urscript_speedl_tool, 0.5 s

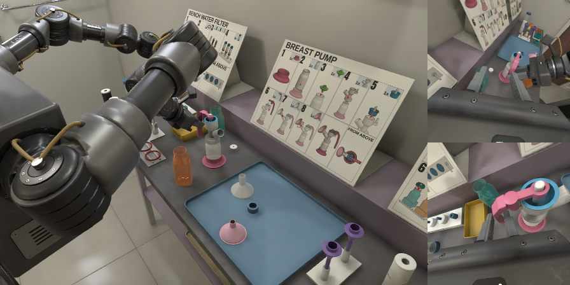R -88 576 912, 49 67 55, 60 20 -78, 22. L -116 468 1016, 70 47 -54, -61 0 -79, 51. Base. Camera 710, -3 59 81, 100 6 0

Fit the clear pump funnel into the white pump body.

speedl(in_tool([0.024, 0.002, -0.109, 0.11, 0.03, -0.04]), a=5) # right
rq_move(183) # right
speedl(in_tool([0.000, 0.000, 0.000, 0.00, 0.00, 0.00]), a=5) # left
rq_move(137) # left
set_base([0.000, 0.000, 0.000])
